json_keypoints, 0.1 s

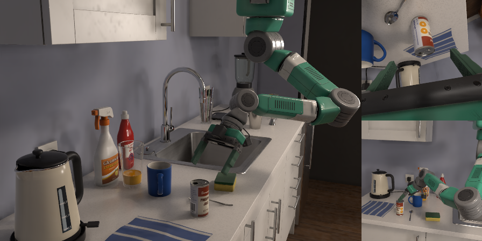R 459 -42 137, 62 -26 -74, 38 92 0, 110. Camera 1454 313 515, -89 -40 -23, -41 91 0
{"arm": {"points": [385.1, -11.2, 226.0, 434.5, -102.3, 137.2, 484.3, 17.8, 136.9]}}

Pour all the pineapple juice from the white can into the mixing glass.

{"arm": {"points": [388.2, -19.0, 207.2, 447.2, -106.3, 120.6, 487.5, 17.3, 121.0]}}
